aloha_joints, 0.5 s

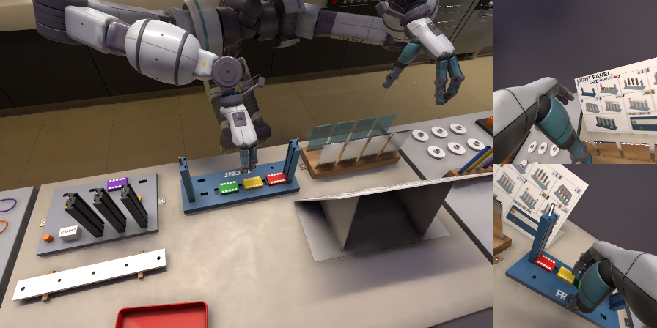R joints -7 122 46 129 67 -65 84, 681 -248 82, 4 1 -100, 98 -17 4, 47, tips 21 24 153, 30 92 155, 5 91 154. L joints 125 47 -56 111 55 -99 66, 790 201 282, 23 -9 -97, -95 -24 -20, 119, tips 21 14 152, 30 -130 154, 6 -130 154. Torso joints 282. Camera 1136 -459 669, -57 27 -78, 40 91 2
[2.182, 0.819, -0.970, 1.931, 0.968, -1.724, 1.152, 1.00, 0.021, 0.014, 0.152, 0.030, -0.130, 0.154, 0.006, -0.130, 0.154, -0.124, 2.135, 0.808, 2.246, 1.165, -1.127, 1.472, 0.39, 0.021, 0.024, 0.153, 0.030, 0.092, 0.155, 0.005, 0.091, 0.154, 0.282]

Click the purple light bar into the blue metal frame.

[2.192, 0.815, -0.968, 1.927, 0.971, -1.732, 1.149, 1.00, 0.021, 0.014, 0.152, 0.030, -0.130, 0.154, 0.006, -0.130, 0.154, 0.067, 1.826, 0.724, 2.369, 1.184, -1.259, 1.247, 0.39, 0.021, 0.025, 0.153, 0.030, 0.093, 0.155, 0.005, 0.092, 0.154, 0.276]
